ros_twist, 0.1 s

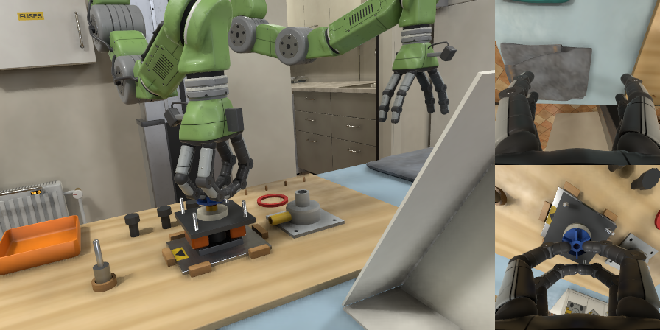R 587 -127 97, 0 0 -100, -51 86 0, 14, tips 18 -16 131, 18 15 132, -18 6 129, -18 -5 129. L 478 386 153, 0 0 -100, 0 -100 0, 126, tips 18 74 147, 18 -74 147, -18 -74 147, -18 74 147. Base. Camera 1091 -290 280, -89 38 -25, 41 91 -9

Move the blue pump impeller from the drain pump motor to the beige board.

right_twist: {linear: {x: -0.007, y: 0.000, z: 0.051}, angular: {x: 0.00, y: 0.00, z: 0.00}}
right_gripper: {position: 0.000}
right_thumb: {thumb_x: 0.000, thumb_y: 0.000, thumb_z: 0.000}
right_index: {index_x: 0.000, index_y: 0.000, index_z: 0.000}
right_middle: {middle_x: 0.000, middle_y: 0.000, middle_z: 0.000}
right_ring: {ring_x: 0.000, ring_y: 0.000, ring_z: 0.000}
left_twist: {linear: {x: 0.000, y: 0.000, z: 0.000}, angular: {x: 0.00, y: 0.00, z: 0.00}}
left_gripper: {position: 0.126}
left_thumb: {thumb_x: 0.000, thumb_y: 0.000, thumb_z: 0.000}
left_index: {index_x: 0.000, index_y: 0.000, index_z: 0.000}
left_middle: {middle_x: 0.000, middle_y: 0.000, middle_z: 0.000}
left_ring: {ring_x: 0.000, ring_y: 0.000, ring_z: 0.000}
cmd_vel: {linear: {x: 0.000, y: 0.000}, angular: {z: 0.00}}
